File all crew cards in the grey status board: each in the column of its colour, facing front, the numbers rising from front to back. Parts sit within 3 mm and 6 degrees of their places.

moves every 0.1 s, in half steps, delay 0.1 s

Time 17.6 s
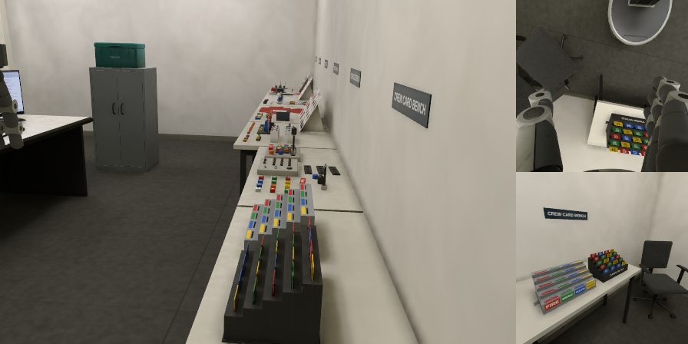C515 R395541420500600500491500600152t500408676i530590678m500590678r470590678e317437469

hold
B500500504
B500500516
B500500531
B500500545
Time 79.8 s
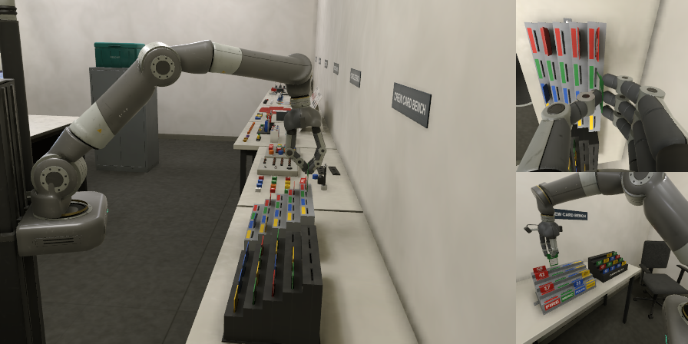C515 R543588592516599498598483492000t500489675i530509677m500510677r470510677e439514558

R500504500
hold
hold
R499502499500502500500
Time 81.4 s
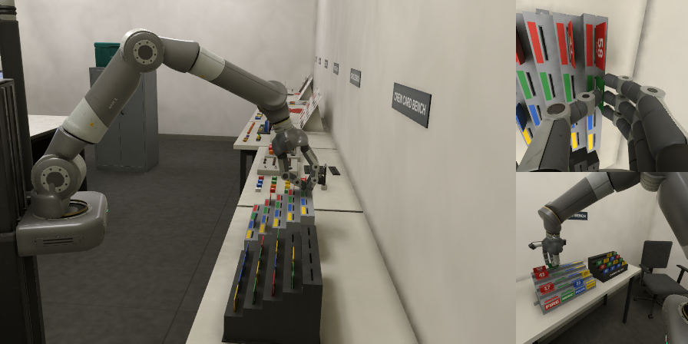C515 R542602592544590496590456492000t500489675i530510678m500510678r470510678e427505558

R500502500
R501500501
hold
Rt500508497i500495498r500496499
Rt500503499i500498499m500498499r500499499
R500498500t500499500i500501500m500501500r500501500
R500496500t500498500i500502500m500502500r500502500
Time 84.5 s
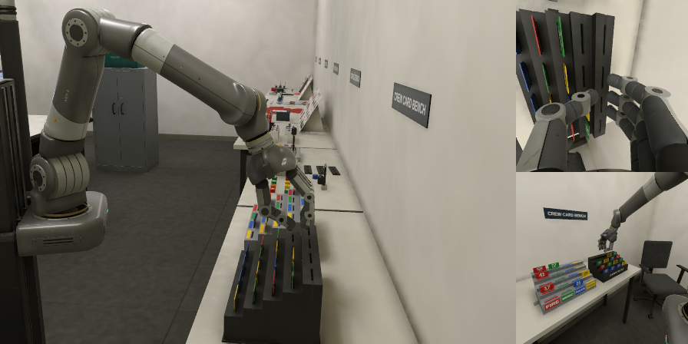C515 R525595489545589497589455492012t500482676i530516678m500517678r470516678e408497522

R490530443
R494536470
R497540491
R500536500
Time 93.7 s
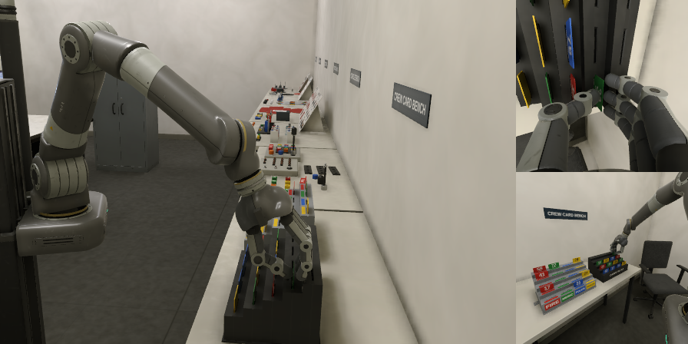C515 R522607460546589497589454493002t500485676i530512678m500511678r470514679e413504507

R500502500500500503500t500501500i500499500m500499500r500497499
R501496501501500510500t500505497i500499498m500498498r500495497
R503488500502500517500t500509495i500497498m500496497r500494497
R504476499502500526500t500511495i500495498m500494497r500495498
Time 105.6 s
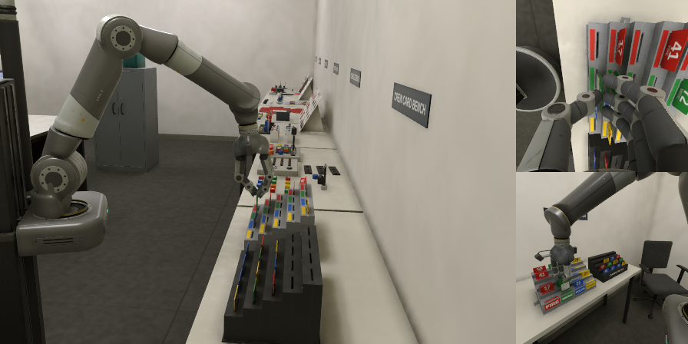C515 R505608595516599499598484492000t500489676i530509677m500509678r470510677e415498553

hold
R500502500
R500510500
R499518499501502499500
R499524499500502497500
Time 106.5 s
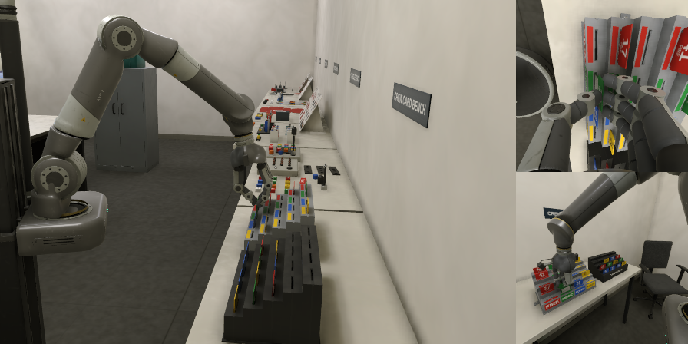C515 R504617595527596497596472492000t500489676i530509677m500509678r470510677e414497555

R497526500499500473500
R497522500498500477500
R497516500498500480500
R499508501499500487500
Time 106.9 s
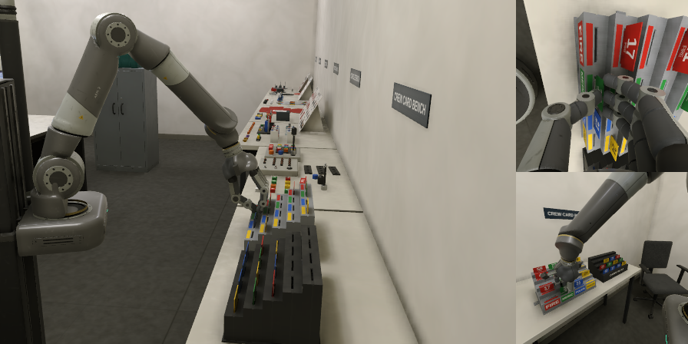C515 R504622595544590496590456493000t500489676i530510678m500510678r470510678e409496559

R500504500t500510496r500494497
hold
hold
R501500499t500507497i500496498m500495498r500495498
R501498499t500502499i500498499m500498499r500498499
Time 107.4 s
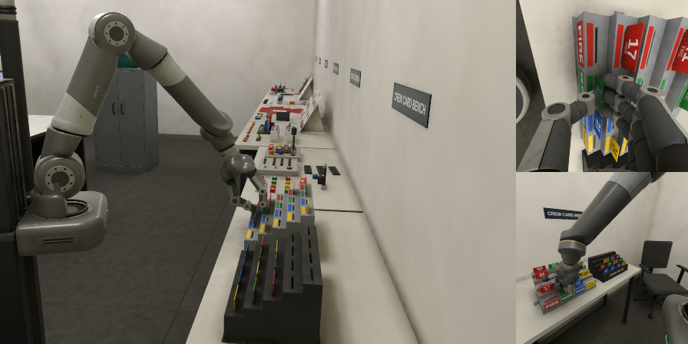C515 R504622595545589496589454493000t500489676i530510678m500510678r470510678e409496559

Rt500499500i500501500m500501500r500501500
R500496500t500498500i500502500m500502500r500502500
R500488500t500497500i500503500m500503500r500503500
R501478499t500496500i500504500m500504500r500504500
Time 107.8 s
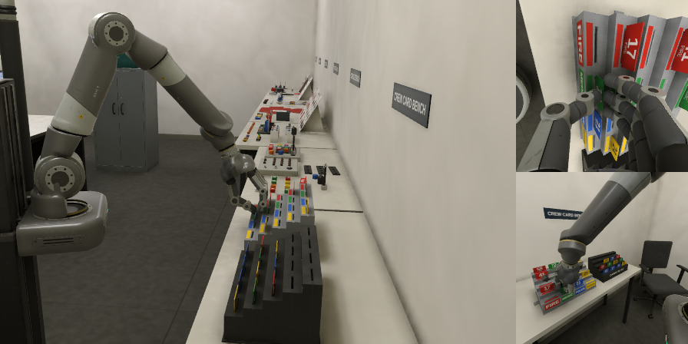C515 R504622595545589496589454493002t500487676i530512678m500512678r470512678e408495559

R502462487t500495500i500504500m500505500r500505500
R504450472r500503500
R506452445m500502500
R511462421
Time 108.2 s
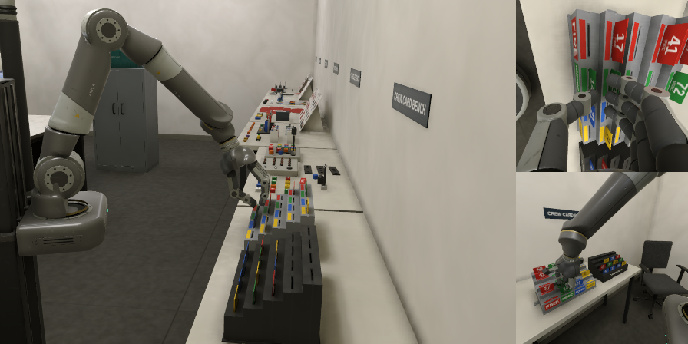C515 R505613590546589496588454493011t500482676i530516678m500516678r470516678e402493554

R512474406
R511482401
R511486398
R514488399
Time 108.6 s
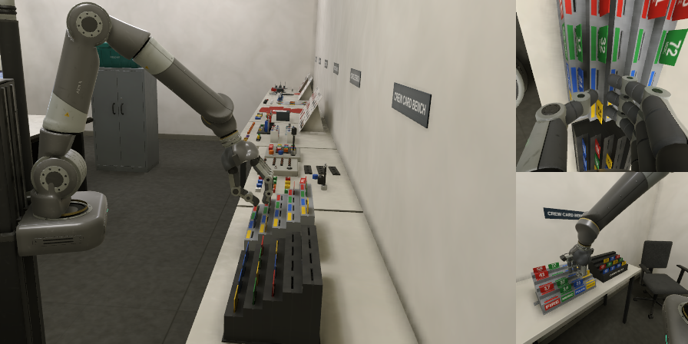C515 R507607569546589496589454493012t500481676i530516678m500517678r470516678e396491548

R513490400
R513490400
R513488400
R513488400
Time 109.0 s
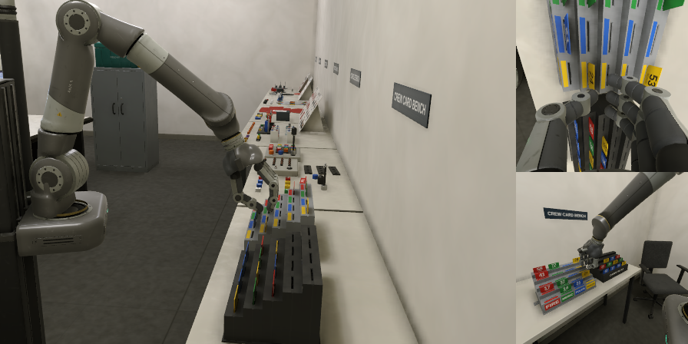C515 R510605547546589496589454493012t500481676i530516678m500517678r470516678e395490543

R513488400
R511490398
R511490398
R513492400
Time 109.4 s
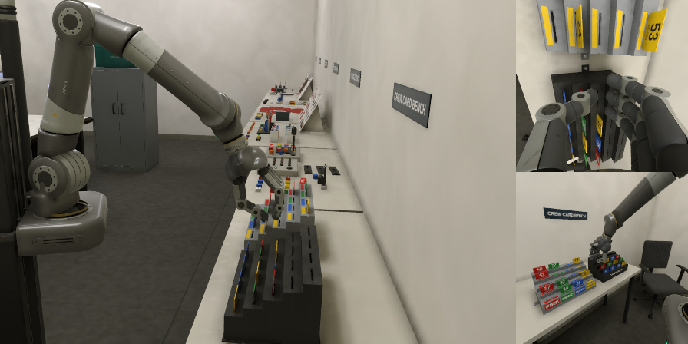C515 R513602524545589496589454493012t500481676i530516678m500517678r470516678e397491538

R514496401
R511502407500500500500
R508512427
R506524451
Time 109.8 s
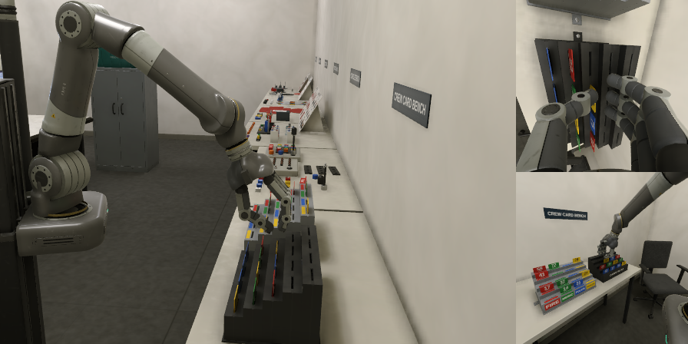C515 R515602503545589497589455493012t500481676i530516678m500517678r470516678e402493532

R502534476
R500538494
R500532500
R500524500
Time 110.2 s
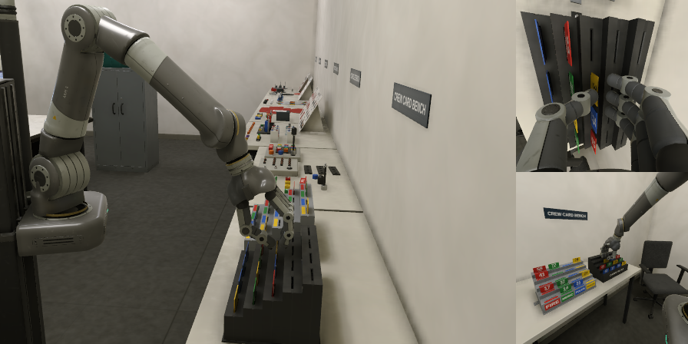C515 R516610499545589497589455493012t500481676i530516678m500517678r470516678e407495529

R499514499
R500504500
hold
hold
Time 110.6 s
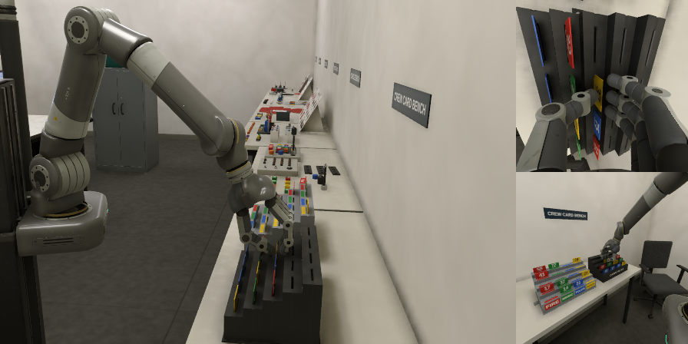C515 R516612499546589496589454493012t500481676i530516678m500517678r470516678e407495529

R500502500t500504500i500496500m500495500r500496500
Rt500505500i500495500m500494500r500495500
R499502501t500505500i500495500m500494500
Rt500505500i500495500m500493499r500495500
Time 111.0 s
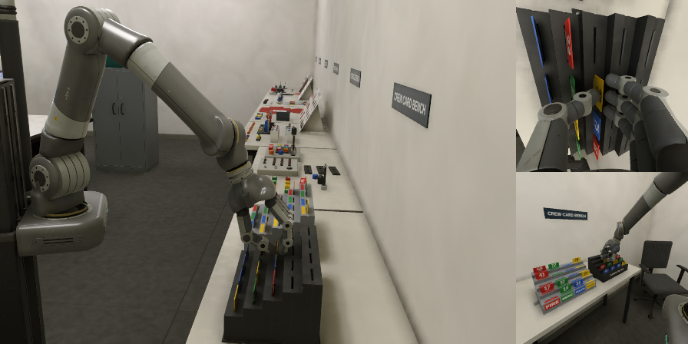C515 R516612499546589496589454493006t500485676i530512678m500515679r470512678e407495529

Rt500500499i500495500m500492499r500495500
R500502500500500503500t500499500i500495500r500495500
R501496501501498510500t500505498i500498499m500494497r500499499
R501490501502500520500t500511496i500498498m500494496r500499498
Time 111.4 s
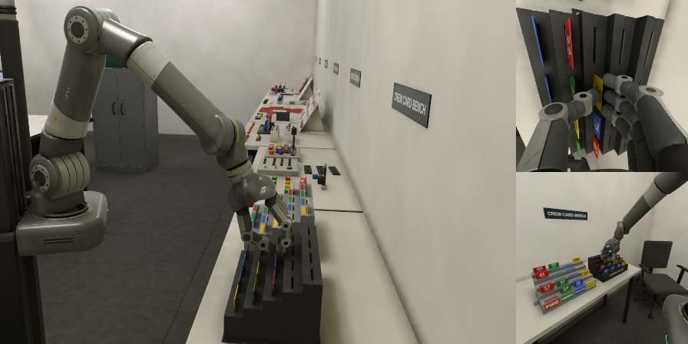C515 R516612499543590497590457493001t500485676i530508679m500510679r470509678e408495529

R506476500502500526500t500515494i500497498m500495497r500498498
R507468499502500531500t500512495i500496498r500496498
R507462499502500531500i500495498m500494498
R506456500501500527500r500495498e528516492
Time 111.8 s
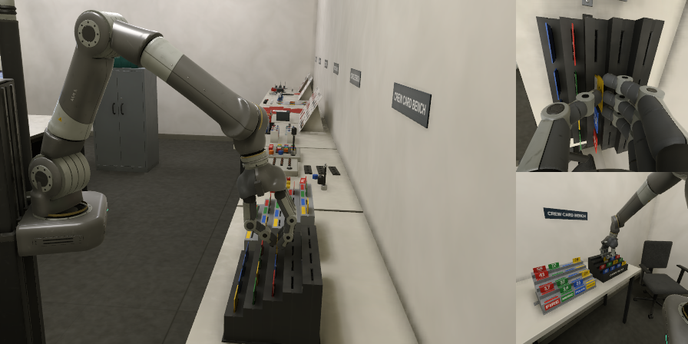C515 R516606499523597498597477492000t500489675i530509678m500509677r470510677e415498529

R503448500501500516500
R501446504
R502456523
R503472547
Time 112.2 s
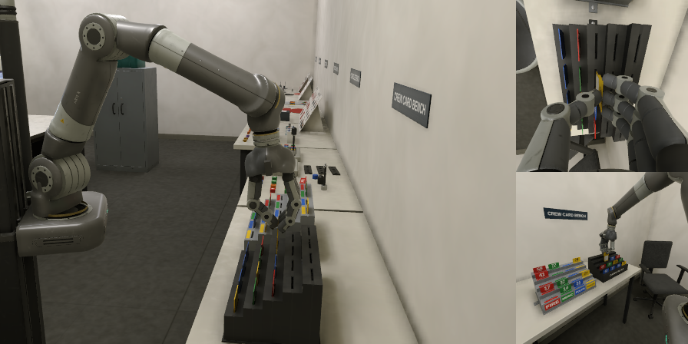C515 R517595501517599499598483492000t500488675i530509678m500509677r470509677e415498530

R505484572
R508490589
R509496599
R507500601
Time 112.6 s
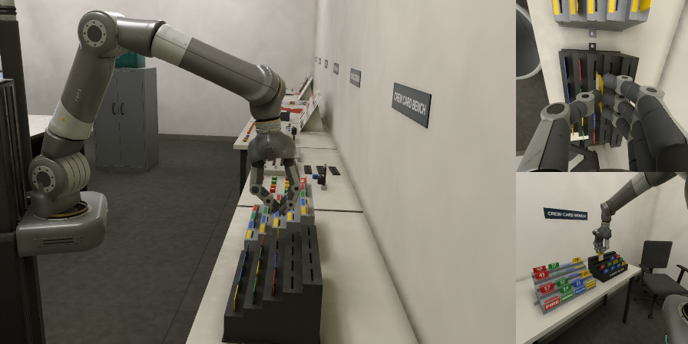C515 R518592519517599499598483492000t500488675i530509678m500509677r470509677e413497535

R507502601
R507502601
R507504601
R507508595
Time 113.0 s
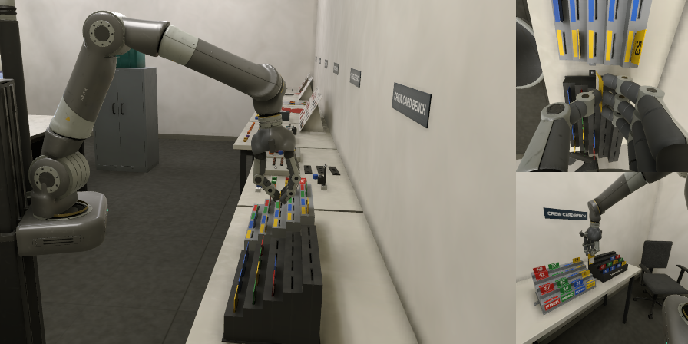C515 R520593542517599499598483492000t500488675i530509678m500509677r470509677e414497541

R506514579
R504520560
R502522531
R500520511
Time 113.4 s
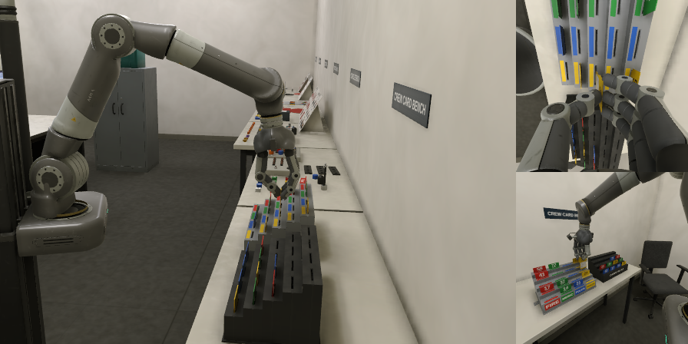C515 R521597555516599498598484492000t500488675i530509678m500509677r470509677e416498545

R500510503
R500502500
hold
hold
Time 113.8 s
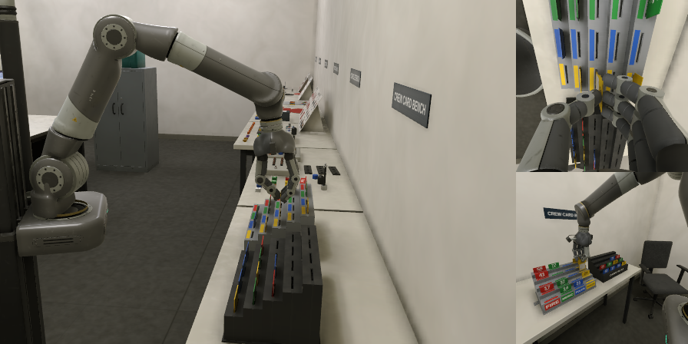C515 R521598555517599499598483492000t500488675i530509678m500509677r470509677e417498545

R501510499500502500500
R503520500
R501526501500502497500
R497528500499502493500
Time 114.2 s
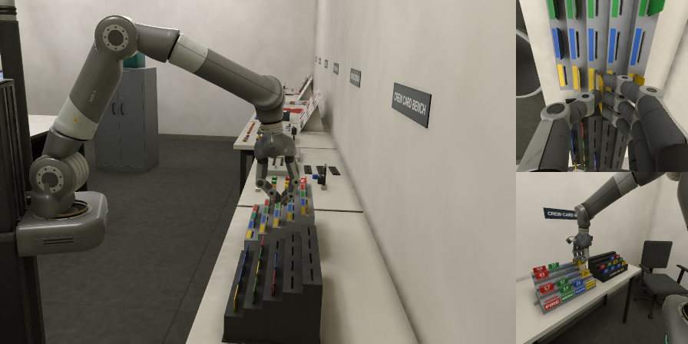C515 R521602555517598499598483491000t500488675i530509678m500509677r470509677e418498545

R494530500499500484500
R494530500499498476500
R494528500498498472500
R494526500496500473500
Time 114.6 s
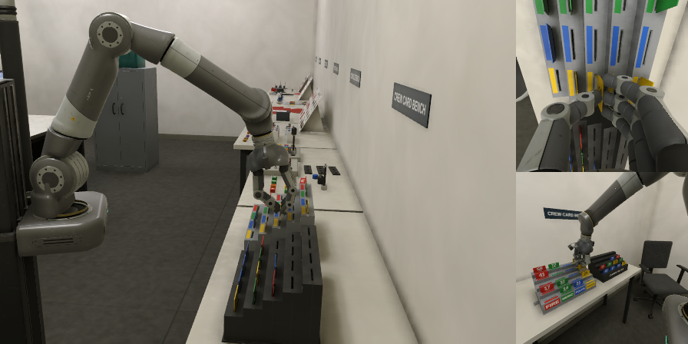C515 R520609555532595498594468492000t500488675i530509678m500509678r470509677e412496546

R497524500496500476500
R497518500498498480500
R497508500500500489500
hold
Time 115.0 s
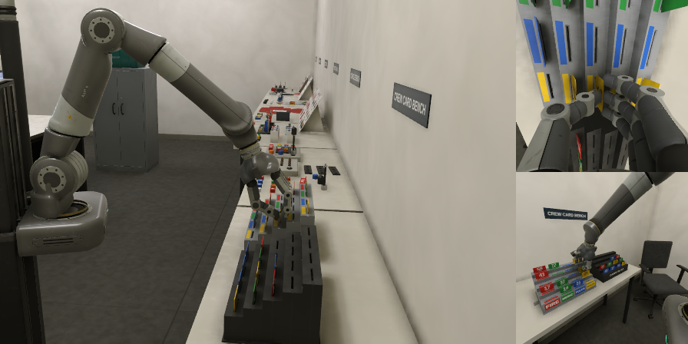C515 R520612555545589496589455492000t500489675i530509678m500509678r470510677e408494547

Ri500494497
hold
Rt500507497i500495498m500496498r500496498
Rt500502499i500498499m500499499r500499499
R501500501t500499500i500501500m500501500r500501500
R501498501t500498500i500502500m500502500r500502500
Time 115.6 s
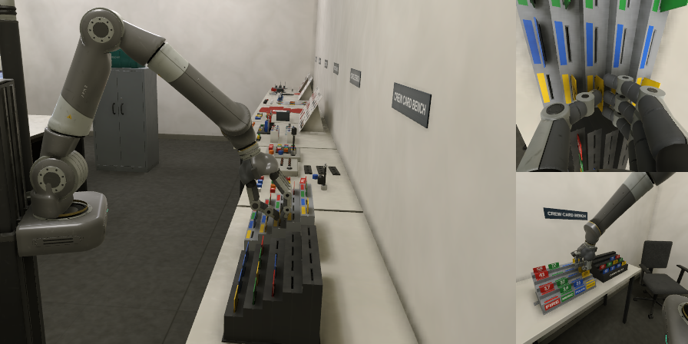C515 R520612556545589496589455492000t500488675i530510678m500511678r470511678e408494547

R501496499t500497500i500503500m500503500r500503500
R501488499t500496500i500504500m500504500r500504500
R500480497t500496500
R499468487
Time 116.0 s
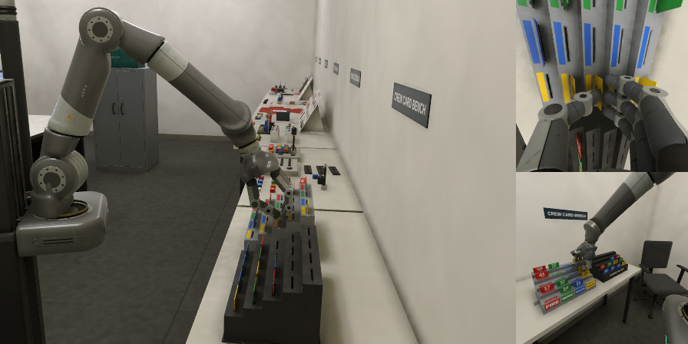C515 R520610555545589496589455492007t500484675i530514678m500514678r470515678e407494547

R497462470i500502500m500502500
R494466442500498500500t500499500i500502500r500501500
R495476416t500499500
R493486402
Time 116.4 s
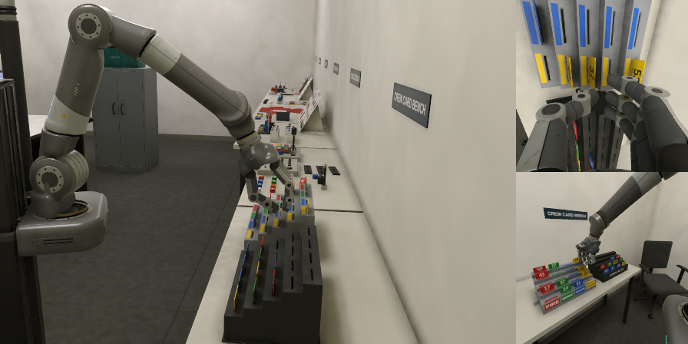C515 R519603543546589497589454493010t500482675i530516678m500516678r470516678e402492543

R493490399
R491494398
R493496397
R493496397
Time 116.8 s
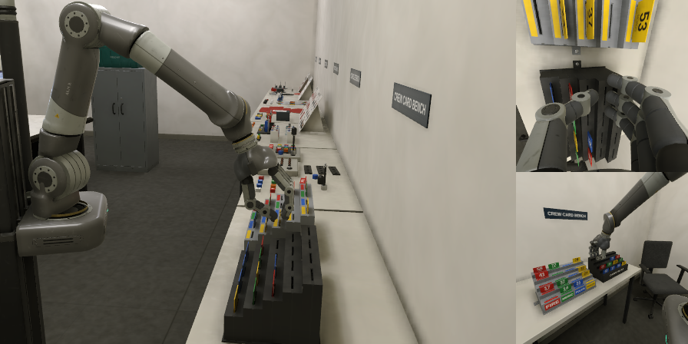C515 R517601521545589497589454493011t500482675i530516678m500516678r470516678e401492538

R491496398
R491498398
R494498398
R493502399
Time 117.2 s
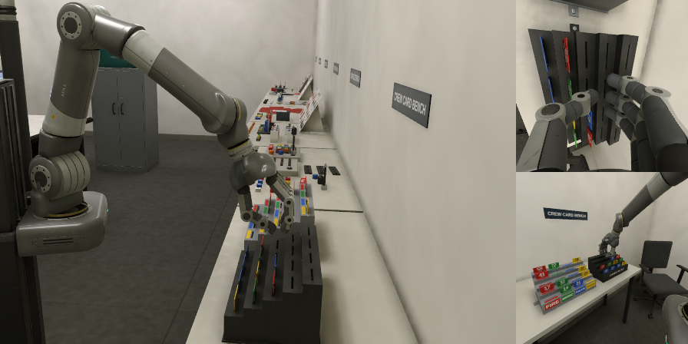C515 R516601498545589497589455493011t500482675i530516678m500516678r470516678e403493531

R493508405
R493518426
R496528449
R498536474
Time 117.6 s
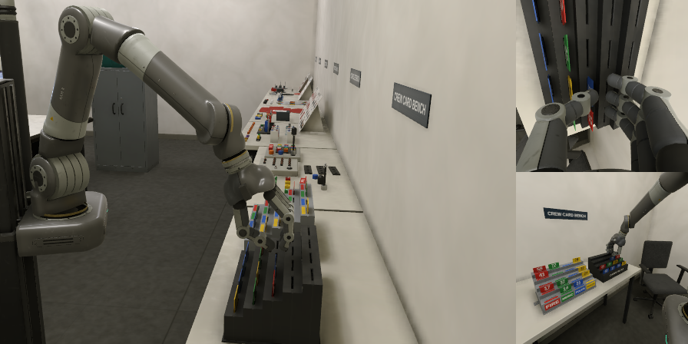C515 R514604481545589497589455493011t500482675i530517678m500516678r470516678e406496524

R499538493
R500532500
R500524500
R499514501
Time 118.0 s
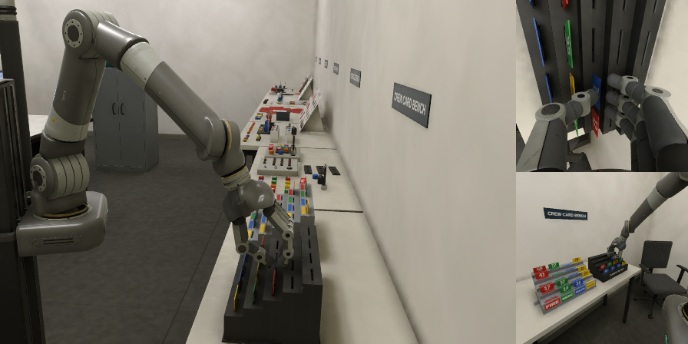C515 R514612480545589497589455493011t500482675i530517678m500516678r470516678e409497522

hold
hold
hold
R501502499t500503500i500496500m500496500r500496500
Rt500504500i500495500m500495500
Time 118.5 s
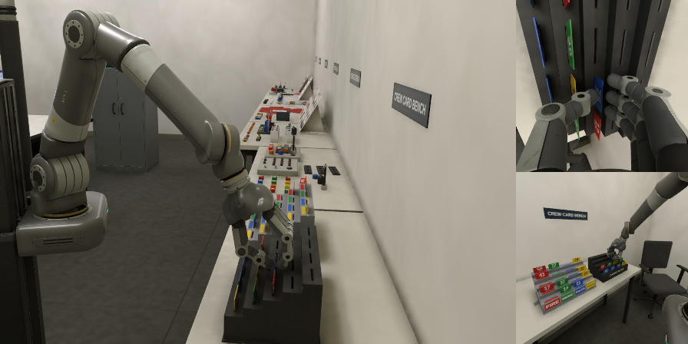C515 R514612480545589497589455493011t500482675i530516678m500516678r470516678e409498521

R500502500i500495500m500495500r500496500
Rt500504501i500495500m500494500r500495500
Rt500504500i500494499m500494499
R500502500500500503500t500499500i500494499m500493499r500495500
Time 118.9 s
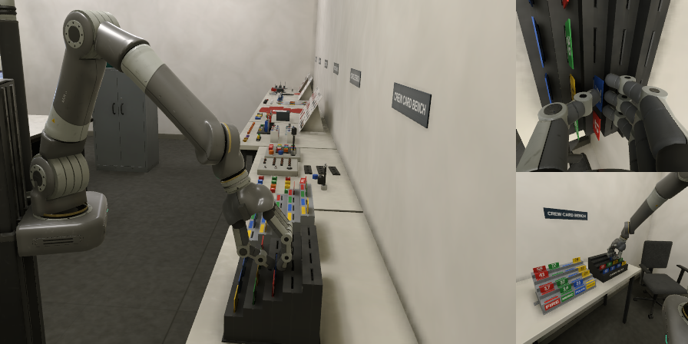C515 R514612480546589497589454493005t500485676i530511678m500514679r470511678e409497521

R500496500501500510500t500502498i500499499m500496498r500499499
R503486500501500518500t500506497i500498499m500496498r500498499
R506476500502500526500t500508497
R506468500502500531500i500498499r500498499
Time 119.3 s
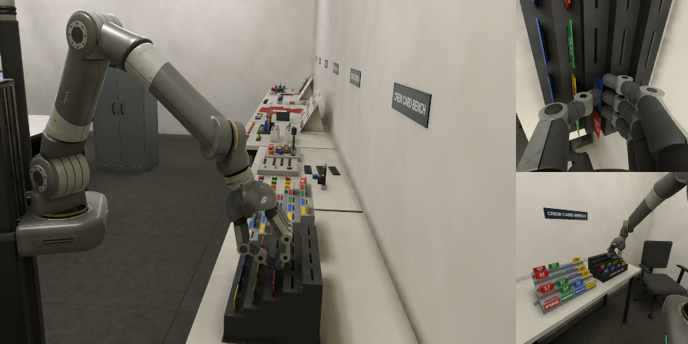C515 R514610480537593497593463493000t500486675i530509678m500509678r470509678e413499523

R506462497502500531500t500507498i500497499m500497499r500497499
R504456499501500527500t500507497i500496498
R503448500501500516500t500508497m500496498r500496498
R503446506i500495498
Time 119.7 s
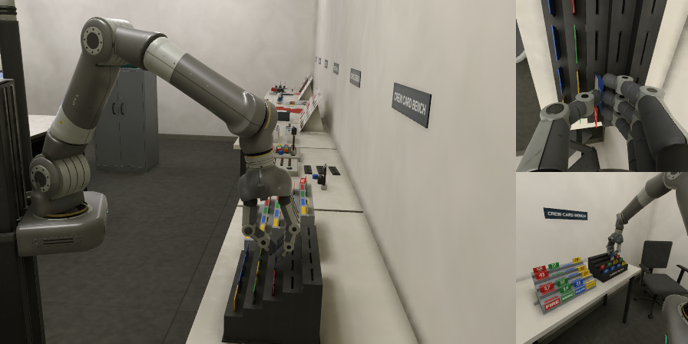C515 R515601480518598499598482492000t500488675i530509677m500509678r470509678e419502523

R506450524t500509496m500495498r500495498
R514460550
R522466576
R525470590
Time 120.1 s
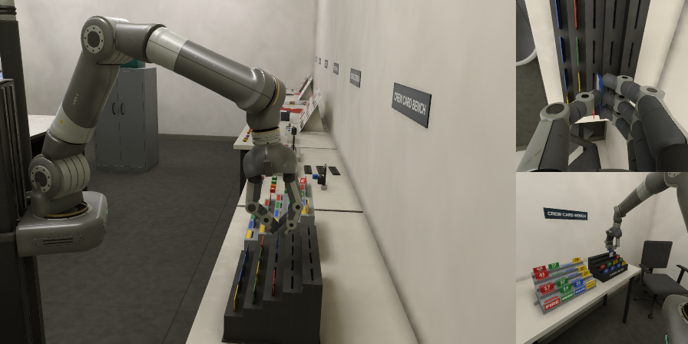C515 R517591487517599499598483492000t500488675i530509677m500509677r470509677e417500528

R527474595
R527478598e502496523
R527478598
R527478595
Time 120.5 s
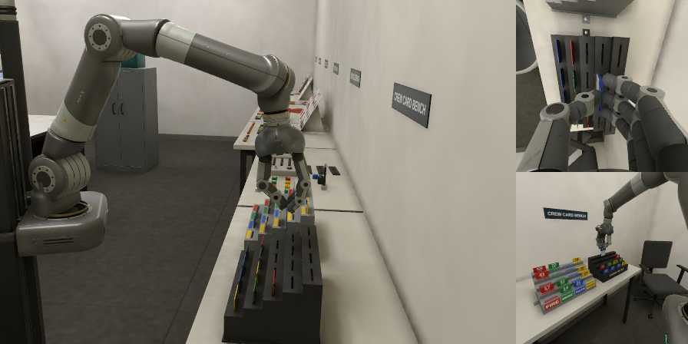C515 R523586509517599499598483492000t500488675i530509677m500509677r470509677e418499534

R529480600
R529480600
R527478598
R527478595
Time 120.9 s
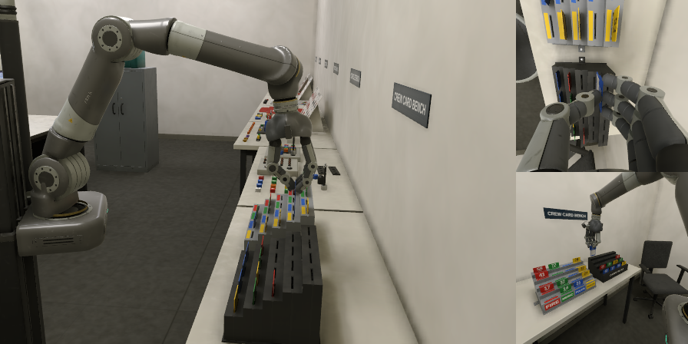C515 R529581531517599499598483492000t500488675i530509677m500509677r470509677e421500540

R529480597
R527480598
R527486598
R529492597
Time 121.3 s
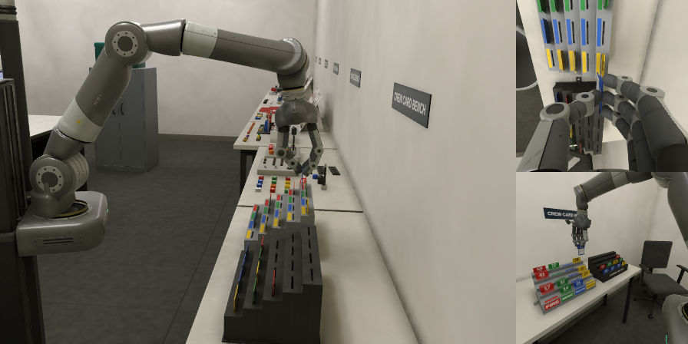C515 R535576553516599499598484492000t500488675i530509677m500509677r470509677e427503547

R525512587
R521530574
R513544548
R508552526
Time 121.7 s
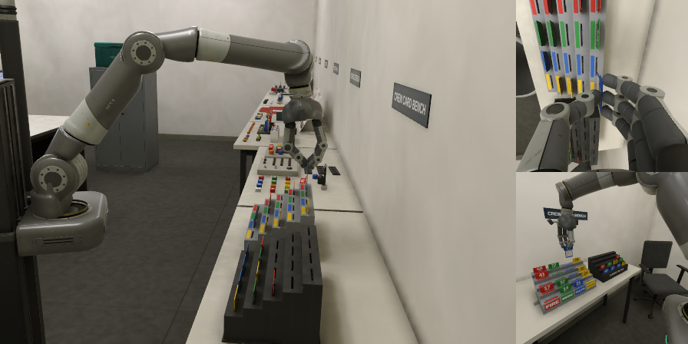C515 R541580571516599499598484492000t500488675i530509677m500509677r470509677e433508553

R503544509
R501526501
R499512499
hold
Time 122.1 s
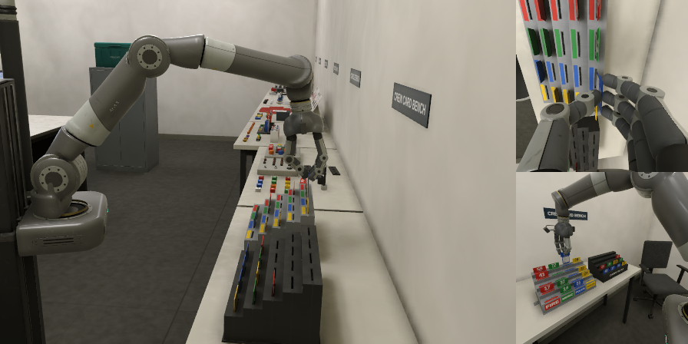C515 R541588573516599499598484492000t500488675i530509677m500509677r470509677e434509553

R500498500
hold
hold
hold
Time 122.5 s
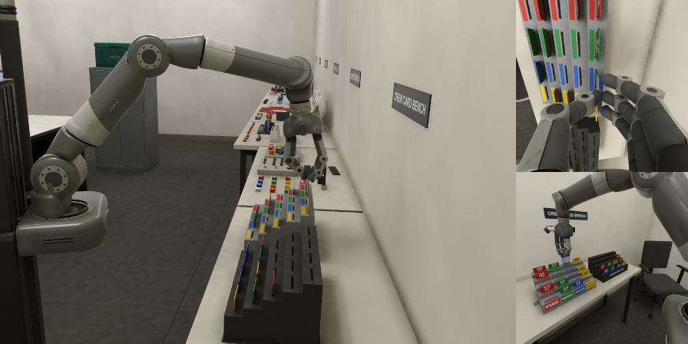C515 R541588573517599499598483492000t500488675i530509677m500509677r470509677e434509553

R500510500
R499520501
R499526501500500497500
R499528501499500493500
